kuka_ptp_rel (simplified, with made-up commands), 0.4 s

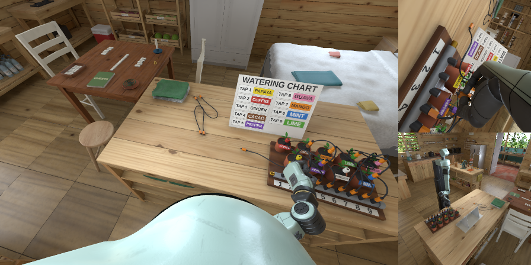R joints 55 -3 124 45 -65 -125, 487 -354 941, 59 -74 -32, 74 66 -13, 0, tips 23 41 129, 24 67 131, 8 54 75, -13 52 67. Torso joints 602. Base. Camera 102 19 1575, 59 15 -79, 25 -97 0

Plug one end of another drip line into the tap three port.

PTP_REL {A1 6.60, A2 2.02, A3 -9.09, A4 15.85, A5 -1.88, A6 -14.61}
GRIP(0.0)
